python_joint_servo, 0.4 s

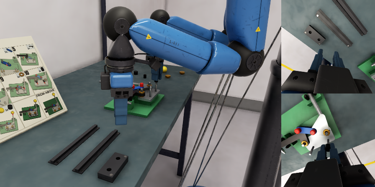R joints -37 -4 114 0 -110 51, 335 -23 107, 0 0 -100, -24 -97 0, 14. L joints 35 -15 125 0 -110 -1, 287 361 115, 1 0 -100, 57 -82 0, 32. Torso joints 819. Base. Camera 36 795 379, 38 -85 -37, -91 -42 3
right.servo_j([-0.648, -0.077, 1.990, -0.002, -1.916, 0.891])
right.gripper.move(0.014)
left.servo_j([0.614, -0.264, 2.190, 0.001, -1.920, -0.010])
left.gripper.move(0.032)
torso.move(0.819)
base.move(0.000, 0.000, 0.000)

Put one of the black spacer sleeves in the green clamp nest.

right.servo_j([-0.648, -0.085, 1.971, -0.001, -1.886, 0.891])
right.gripper.move(0.010)
